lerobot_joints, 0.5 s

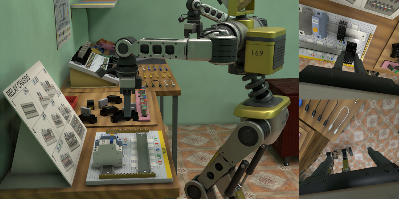R joints 82 56 -60 115 -84 113 -121, 384 -242 204, 0 0 -100, 0 -100 0, 110. L joints 84 124 -84 108 -87 88 22, 177 579 119, 2 1 -100, 61 -79 0, 28. Torso joints 358. Base. Camera -574 1546 515, 54 -79 -28, -83 -56 -1
{"right_j1.pos": 81.9, "right_j2.pos": 55.7, "right_j3.pos": -59.7, "right_j4.pos": 114.8, "right_j5.pos": -84.0, "right_j6.pos": 113.3, "right_j7.pos": -120.9, "right_grip.pos": 100, "left_j1.pos": 83.9, "left_j2.pos": 124.0, "left_j3.pos": -84.4, "left_j4.pos": 108.2, "left_j5.pos": -87.0, "left_j6.pos": 88.4, "left_j7.pos": 22.2, "left_grip.pos": 25, "t1.pos": 358.3, "forward.pos": 0.0, "left.pos": 0.0, "turn_left.pos": 0.0}

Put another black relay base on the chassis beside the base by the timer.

{"right_j1.pos": 81.6, "right_j2.pos": 55.9, "right_j3.pos": -59.8, "right_j4.pos": 115.0, "right_j5.pos": -84.2, "right_j6.pos": 113.0, "right_j7.pos": -120.9, "right_grip.pos": 100, "left_j1.pos": 86.1, "left_j2.pos": 115.8, "left_j3.pos": -95.0, "left_j4.pos": 99.4, "left_j5.pos": -91.5, "left_j6.pos": 76.8, "left_j7.pos": 21.5, "left_grip.pos": 1, "t1.pos": 360.9, "forward.pos": 0.0, "left.pos": 0.0, "turn_left.pos": 0.0}
